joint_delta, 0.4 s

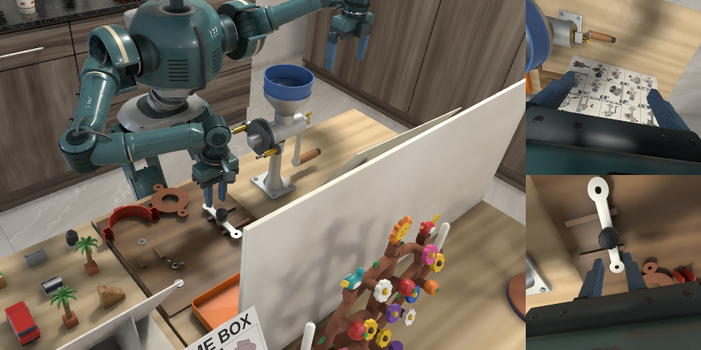R joints 73 40 -75 107 -102 97 65, 435 -152 861, 1 0 -100, 0 -100 0, 30. L joints 128 47 -97 88 116 -111 44, 440 264 1150, 0 0 -100, 0 100 0, 110. Torso joints 330. Base. Camera 1192 -697 1682, -58 54 -62, 64 77 7

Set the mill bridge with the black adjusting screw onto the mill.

R493500497498493492497500
